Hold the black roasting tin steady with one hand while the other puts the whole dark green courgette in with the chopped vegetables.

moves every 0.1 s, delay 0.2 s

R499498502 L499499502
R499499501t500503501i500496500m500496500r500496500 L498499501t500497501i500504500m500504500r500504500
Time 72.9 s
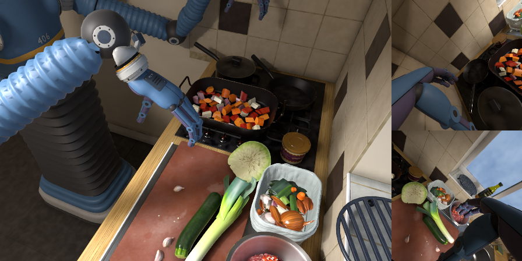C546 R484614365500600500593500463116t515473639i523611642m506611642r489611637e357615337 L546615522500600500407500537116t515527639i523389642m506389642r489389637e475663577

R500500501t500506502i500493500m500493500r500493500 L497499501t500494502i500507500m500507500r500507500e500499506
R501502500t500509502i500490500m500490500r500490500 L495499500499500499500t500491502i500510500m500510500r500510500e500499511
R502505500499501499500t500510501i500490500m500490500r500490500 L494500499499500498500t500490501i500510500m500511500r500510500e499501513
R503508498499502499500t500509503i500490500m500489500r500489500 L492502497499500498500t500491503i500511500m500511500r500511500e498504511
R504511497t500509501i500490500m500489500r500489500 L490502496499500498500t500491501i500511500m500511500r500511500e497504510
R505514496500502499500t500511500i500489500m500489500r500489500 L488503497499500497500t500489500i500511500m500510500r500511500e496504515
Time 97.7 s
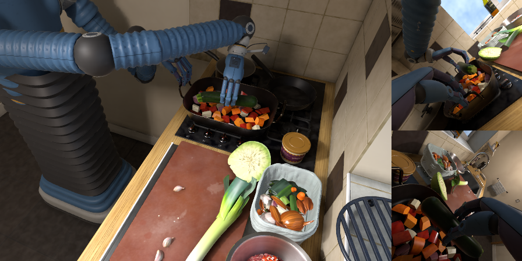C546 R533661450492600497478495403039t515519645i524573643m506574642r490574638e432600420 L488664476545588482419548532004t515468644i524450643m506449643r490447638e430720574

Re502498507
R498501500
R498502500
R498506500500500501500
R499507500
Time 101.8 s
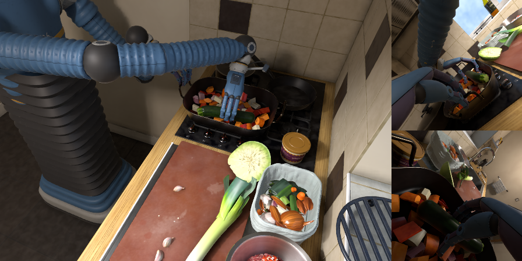C546 R534678450488599498476495403067t515500643i523583643m506582642r490583638e434608424 L488664476545588482419548532004t516468644i524450643m506449643r489448639e430720574

R498494499 Lr500505498
R498490499
R498487499
R498483498
R498480497
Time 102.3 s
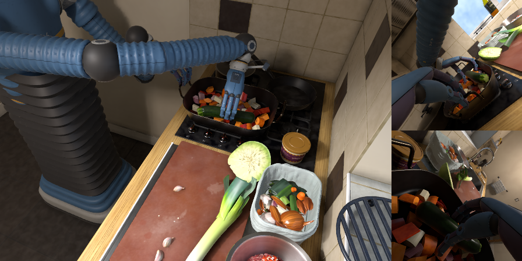C546 R534674450488599498476495403067t515500643i523583643m506582642r490583638e433606424 L488664476545588482419548532004t516468644i524450643m506449643r489448639e430720574

R497476496500499500500
R495474496500497500500
R493472494500495499500e495480491
R492472492500493498500t500498500i500501500m500502500r500501500e493470489
R492470489500491498500t500495499i500505500m500505500r500505500e491463489
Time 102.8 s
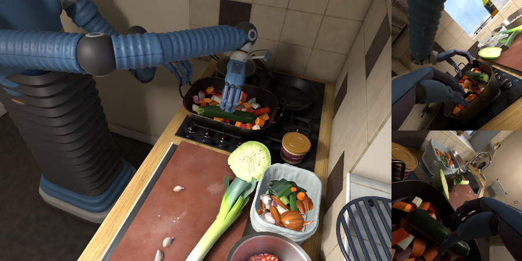C546 R533664448488599497479495402067t515500643i523583643m506582642r490583638e432601422 L488664476545588482419548532004t516468644i524450643m506449643r489448639e430720574

R491469488500491499500t500492498i500508499m500509499r500508500e488464488
R489472484500491499500t500490501i500510500m500510500r500510500
R487474480500490499500t499490501
R485476476500490498500i500503500m500503500
R483478475501490498500t500498500
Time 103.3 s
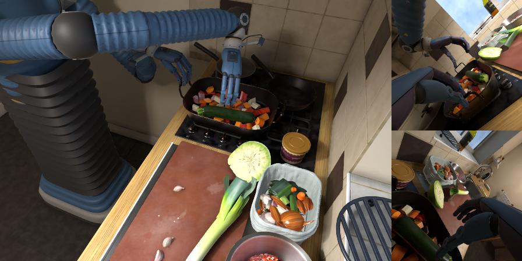C546 R528649440492600495497495400088t515490644i523593643m506593642r490594638e424580409 L488664476545588482419548532004t516468644i524450643m506449643r489448639e430720574

R481482474501490498500
R481485473501490498500
R481489473500490499500
R482490473500491499500 Lt501480498m500507496r501506497
R483491474500492499500
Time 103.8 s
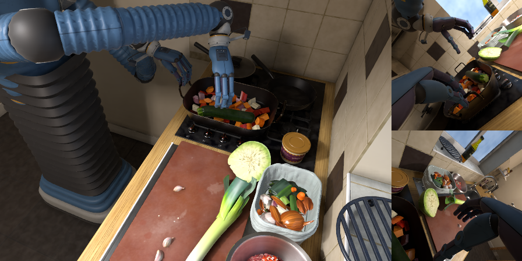C546 R521641428496600495514495401091t515488644i523594642m506594642r490595638e414573394 L488664476545588482419548532004t515468644i524450643m506449643r489448639e430720574

R483491475501492499500
R484493477501492499500
R485494478501493498500
R486496481500493499500
R488496484500494499500
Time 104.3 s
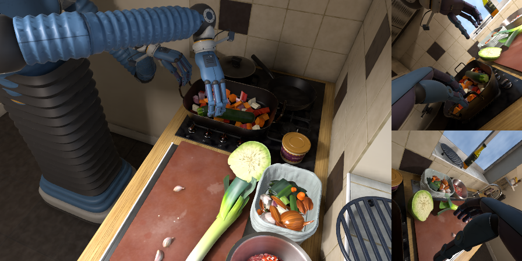C546 R513638415499600495529495404091t515488644i523594642m506594642r490595638e401569378 L488664476545588482419548532004t515468644i523450643m506449642r490449639e430720574

R490497488500495499500
R492498490501496499500
R494498493
R497498496500499500500
Lt503480498r500505498
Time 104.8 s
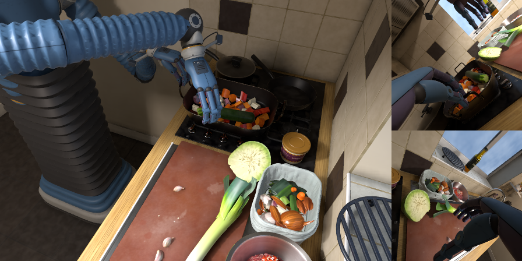C546 R508637407502600495538495407091t515488644i523594642m506594642r490595638e392569369 L488664476545588482419548532004t515468644i523450643m506449642r490449639e430720574

hold
hold
R498498501
Lt502485499i498509496m500505498r500504498
Lt501495500i499503499m500502499r500501499
Lt500501500i500499500m500499500r500499500
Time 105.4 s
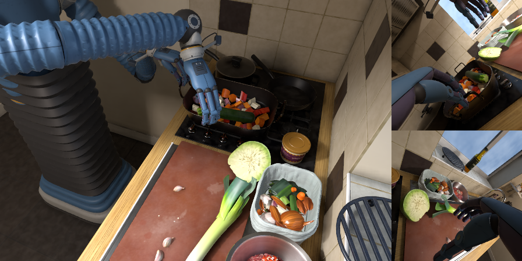C546 R507637407501600495538495408091t515488644i523594642m506594642r490595638e391569368 L488664476545588482419548532004t515468644i523450643m506449642r489449639e430720574

hold
Lt500501500i500499500m500499500r500499500
Lt500501500r500499500
Lt500503500i500497499m500497499r500497500
Lt500507500i500492499m500494499r500493499
Lt500512500i500490499m500491499r500491499
Lt500512500i499490500m500490500r500490499
Lt500511500i499490500m500489500r500490500
Lt500511499i500490500m500489500r500490500
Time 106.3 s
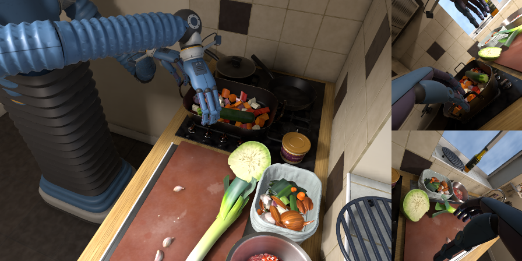C546 R507637407501600495538495408091t515488644i523594642m506594642r490595638e391569368 L487664476545588482419548532020t515476644i524441642m506441642r489440638e430720574

Lt500511499i500490500m500489500r500489500
Li500493500
Li500496500
Lt500501500
hold
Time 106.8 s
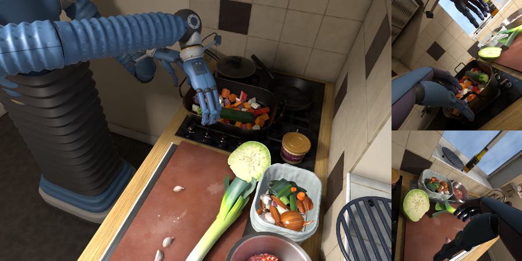C546 R507637407501600495538495408091t515488644i523594642m506594642r490595638e391569368 L487664476545588482419548532055t515494644i523424642m506424642r489423638e430720574

L498497501
L497495502
L497491502499500499500
L496488501499500498500
L496484501
L496481501499500498500
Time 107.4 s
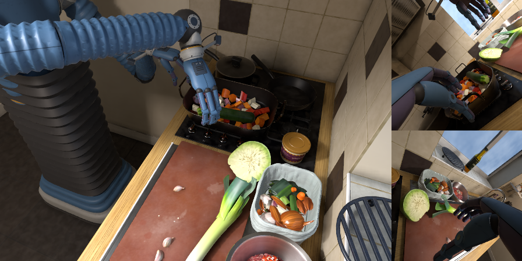C546 R507637407501600495538495408091t515488644i523594642m506594642r490595638e391569368 L487661476546587481419550532055t515494644i523424642m506424642r489423638e431719573

L496479502499500498500
L496478502499500498500
L497476502499500497500
L497475502499500497500e513490495
L497476502499500497500
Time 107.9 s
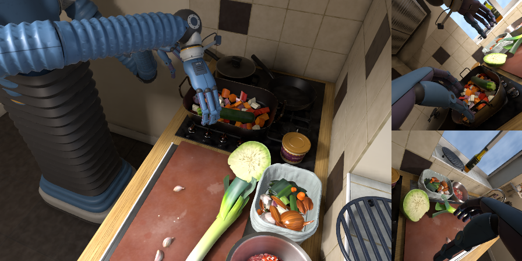C546 R507637407501600495538495408091t515488644i523594642m506594642r490595638e391569368 L485651477549585480421553531055t515494644i523424642m506424642r489423638e436716569

L497475502499500497500
L498476502499500498500
L500476502499500498500
L501478502499500498500
L500480502499500498500
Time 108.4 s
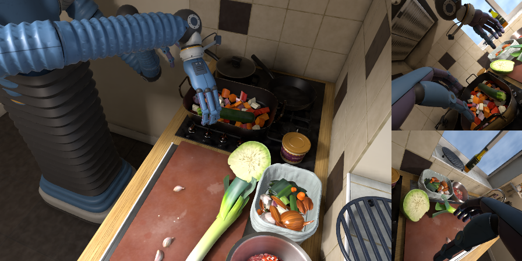C546 R507637407501600495538495408091t515488644i523594642m506594642r490595638e391569368 L485639477553582478424557530055t515494644i523424642m506424642r489423638e442710564

L499484501499500498500
L499486500499500498500
L499490500
L499493501500500499500
L499496501
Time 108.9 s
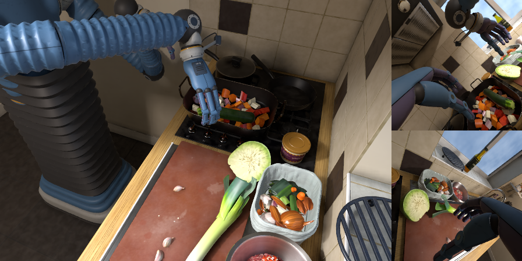C546 R507637407501600495538495408091t515488644i523594642m506594642r490595638e391569368 L485632477555580477425560529055t515494644i523424642m506424642r489423638e446706562

hold
hold
L499498501
hold
hold
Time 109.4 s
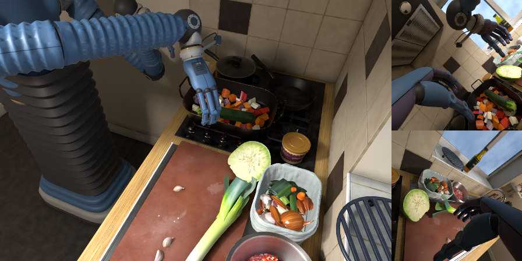C546 R507637407501600495538495408091t515488644i523594642m506594642r490595638e391569368 L485631477556580477426560529055t515494644i523424642m506424642r489423638e446705561

hold
hold
hold
hold
hold
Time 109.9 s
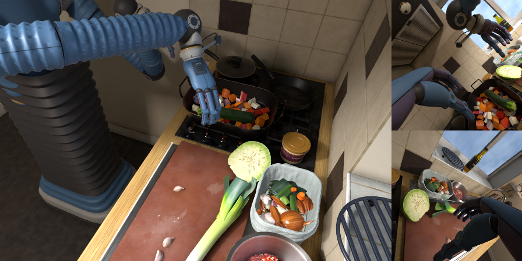C546 R507637407501600495538495408091t515488644i523594642m506594642r490595638e391569368 L485631477556580477426560529055t515494644i523424642m506424642r489423638e446705561

done
